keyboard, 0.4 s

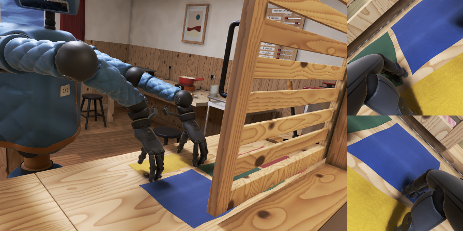R -32 407 832, -10 99 10, 70 14 -70, 78, tips 17 -1 125, 27 90 128, 6 97 127, -17 98 124. L 107 408 969, -10 99 10, -70 -14 70, 82, tips 17 2 125, 28 -96 127, 6 -97 127, -17 -96 125. Camera 439, 3 25 97, 99 -12 0

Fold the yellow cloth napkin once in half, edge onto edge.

R> a20 r20 w19 k2 l2 z18 thumb -1 -2 0 index 0 6 -2 middle 0 4 -1 L> a20 r20 w20 k1 l2 z14 thumb 0 2 0 index 1 -3 -1 middle 0 -4 -1 ring -1 -5 -2
